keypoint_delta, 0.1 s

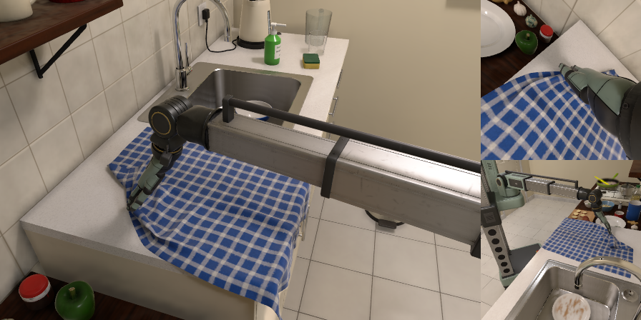R -163 615 654, 37 93 -7, -91 38 16, 29, tips 56 104 74, 27 143 96, 4 152 105, -18 145 97. Camera 1564, 0 60 80, 100 0 0

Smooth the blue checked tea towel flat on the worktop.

R500511500505498499496501500t500500500m500502497r500500500
